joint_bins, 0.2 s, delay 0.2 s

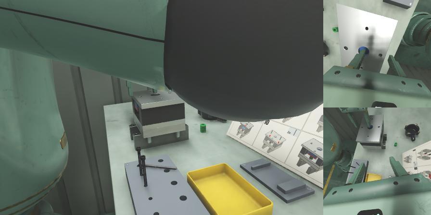R joints 77 36 -53 84 -106 112 82, 511 -116 248, -23 67 -70, 95 32 0, 70. L joints 101 36 -93 125 125 -106 33, 378 114 175, 0 0 -100, -100 -1 0, 66. Torso joints 305. Base. Camera 265 -479 287, 26 92 -27, 95 -29 -7

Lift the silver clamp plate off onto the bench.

128 128 128 128 128 128 128 161 128 128 128 128 127 128 128 153 128 128 128 128
